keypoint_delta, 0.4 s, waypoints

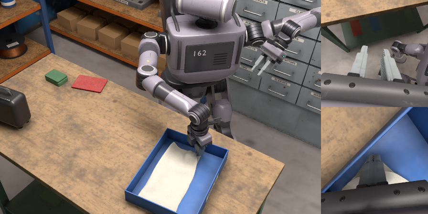R 163 1114 973, 9 99 4, 50 -1 -86, 2. L 415 947 1268, -55 77 -32, -49 1 87, 29. Camera 1146, 1 67 74, 100 -1 0

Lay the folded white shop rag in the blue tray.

R489504495519498507515498515 L500500500
